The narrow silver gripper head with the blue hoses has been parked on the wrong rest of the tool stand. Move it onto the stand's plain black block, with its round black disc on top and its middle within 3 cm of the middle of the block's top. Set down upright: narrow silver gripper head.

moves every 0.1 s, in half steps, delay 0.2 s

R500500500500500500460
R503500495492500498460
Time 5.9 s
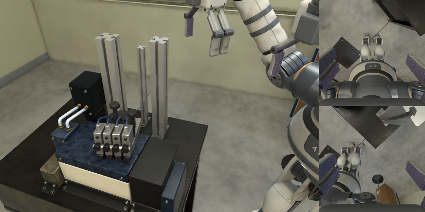C537 R523559396500600500457500590120e555534445 L560558342500600500457500590120e612526307

R508502485479498495460
R509504478467498492500
R511506472461498491500e480536541
R508506465457498490460e470550542
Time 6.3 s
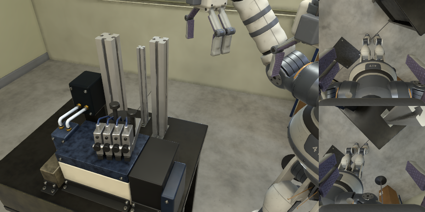C537 R524559394502600492457508590119e555534447 L560558342500600500457500590120e612526307

R507508461457498490460e462558538
R504508458457500490460e465562537
R504506456457500492460e475554535
R500508455457502492460e480554534
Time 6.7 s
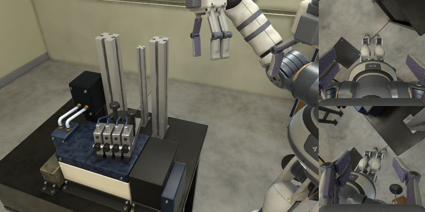C537 R526560387508594466457534584080e551543454 L560559342500600500457500590120e612526306

R499508452457504492460e481554530
R494508454457506490464
R493508451455506491500
R491508453455508491500
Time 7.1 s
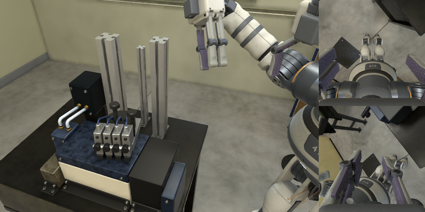C537 R526562378511581442461557572040e546553460 L560559342500600500457500590120e612526306

R490508455457510492500
R488510456459512492500
R486512456459514492500
R483512459459516492500
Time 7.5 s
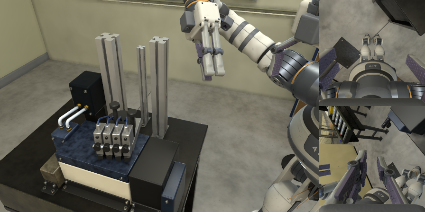C537 R524564369511561421468577555019e545561466 L560558342500600500457500590120e612526307

R480514462459518492500
R479514466460518495500
R478514470462520495500
R477516474462522495500
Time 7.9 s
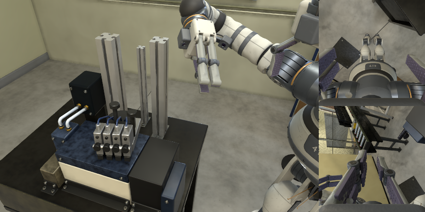C537 R521566361505538407477591536019e545569470 L560558342500600500457500590120e612526307

R476516480464524494500
R477518484464526494500
R476516490466528494500
R479516495468528495500
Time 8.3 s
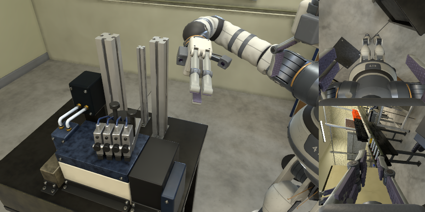C537 R516569356491515401484597516019e546575473 L560558342500600500457500590120e612526307

R482514500470526495500e514462501 Le500500500
R483512504472528496500e511458496
R475514511475532494500e500474492
R468518515479536493500e490494489
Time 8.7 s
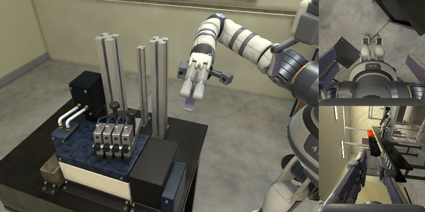C537 R513572355474495404489599498019e548574475 L560558342500600500457500590120e612526307

R465522518481536492500e483500486
R464520522483538492500e482496481
R463514526483540492500e481484477
R463514528488540491500e480476471
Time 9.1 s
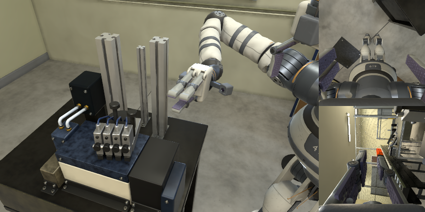C537 R507575358452483414492599486019e547571473 L559559342500600500457500590120e612526307

R461516528492540490500
R459514527496542489500
R459510525500542490500
R462506522503542488500
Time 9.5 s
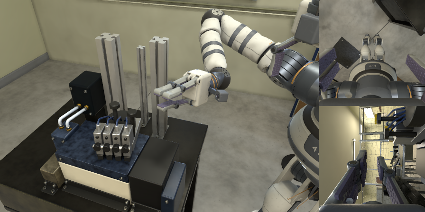C537 R499578364430481431493598481019e544568468 L560558342500600500457500590120e612526307

R463500518505540489500
R468494515507538489500
R474488512507536489500
R486488507507528489500
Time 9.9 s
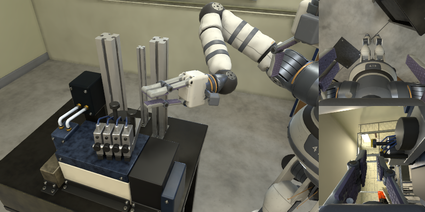C537 R492580368413488451495599485019e541560460 L560558342500600500457500590120e612526307

hold
hold
hold
hold
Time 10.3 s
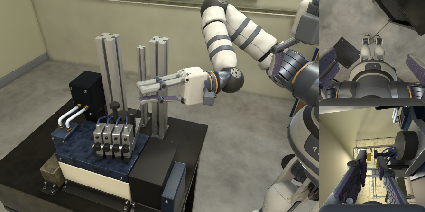C537 R489578370406495465499599489019e540553452 L560558342500600500457500590120e612526307

hold
R500498498
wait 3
R483502494
R463504489
R442508484
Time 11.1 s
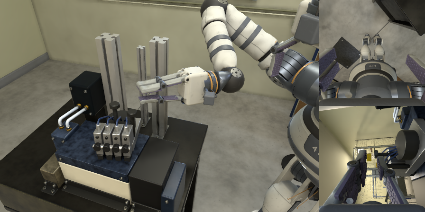C537 R489578369406495465499599489019e540553451 L560558342500600500457500590120e612526307

R434510484
R438508485500500502500
R448506486
R465504484
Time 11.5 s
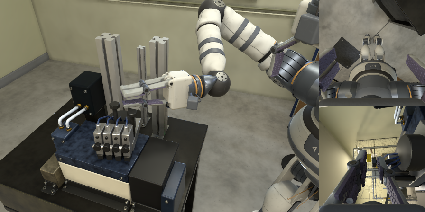C537 R478579366406495465498599489019e538554448 L560558342500600500457500590120e612526307

R481500483
R493500488
hold
hold
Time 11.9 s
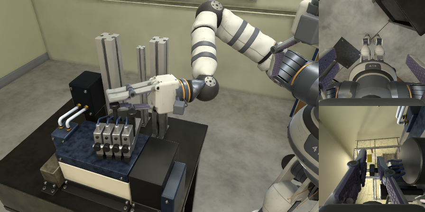C537 R472579364406494465497599489019e536555445 L560558342500600500457500590120e612526307

R500500500498500500480
hold
hold
hold
hold
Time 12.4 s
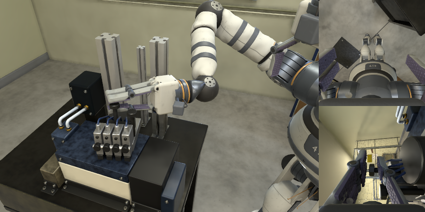C537 R472580363406494466498599488019e535555444 L560558342500600500457500590120e612526307

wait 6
R500498502
hold
hold
hold
R502486500502504500500
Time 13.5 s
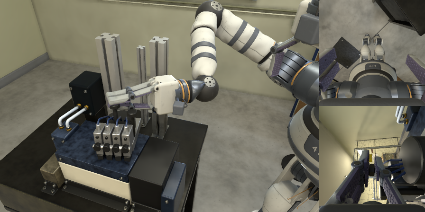C537 R472580363406494465498599488009e535555444 L560558342500600500457500590120e612526307

R507472497502508500500
R522458485502512500500
R541454473498516501500
R561466457498518501500
R571476451497516503500
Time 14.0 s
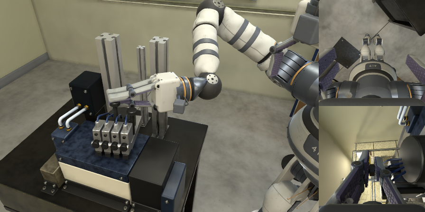C537 R473577363405496470499600490009e536552442 L559558342500600500457500590120e612526307

R572490449497514503500
R566498454497514503500
R552506461497514503500
R537506472498512501500
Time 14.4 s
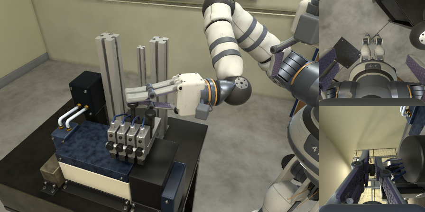C537 R485573355402496481498600492009e538545427 L559558342500600500457500590120e612526307

R520504484
hold
hold
hold
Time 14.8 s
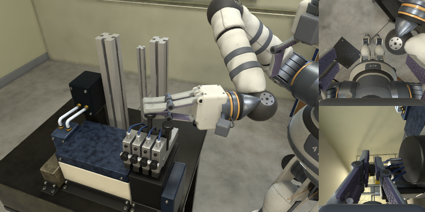C537 R493574349401496489497600492009e539544414 L559558342500600500457500590120e612526307

hold
R502506500497500503500
R502518500
R502524500
